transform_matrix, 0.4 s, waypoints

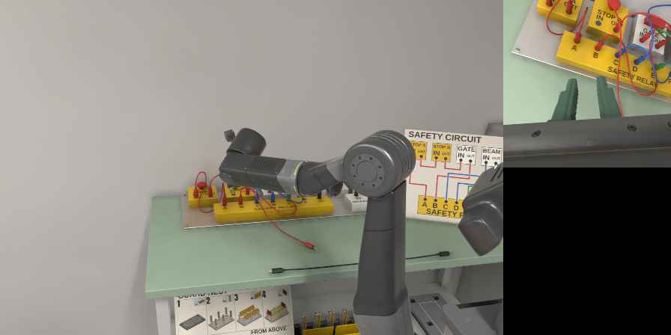R 580 237 1028, 65 -2 -76, 30 -91 28, 23. Base. Camera -498 411 1575, 89 -17 -41, -18 -98 2
matrix: 0.697 0.302 0.650 0.580 0.412 -0.911 -0.018 0.237 0.586 0.281 -0.760 1.028; gripper: 0.023
base: 0.000 0.000 0.000

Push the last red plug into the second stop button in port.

matrix: 0.847 0.474 0.239 0.562 0.513 -0.848 -0.135 0.173 0.139 0.237 -0.962 0.982
